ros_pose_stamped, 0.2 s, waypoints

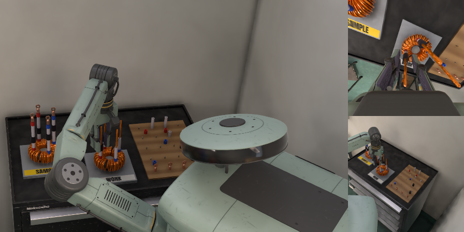R 641 -146 105, 0 0 -100, -32 -95 0, 28. Base. Camera -288 1022 1244, 41 -72 -56, -83 -56 10
pose: {position: {x: 0.6412, y: -0.1461, z: 0.1054}, orientation: {x: -0.987, y: 0.162, z: 0.002, w: 0.001}}
gripper: {position: 0.0278}
base: {forward: 0.0000, left: 0.0000, turn_left: 0.000}

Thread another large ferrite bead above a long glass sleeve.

pose: {position: {x: 0.6399, y: -0.1457, z: 0.1432}, orientation: {x: -0.986, y: 0.167, z: 0.000, w: 0.003}}
base: {forward: -0.0002, left: -0.0003, turn_left: 0.000}
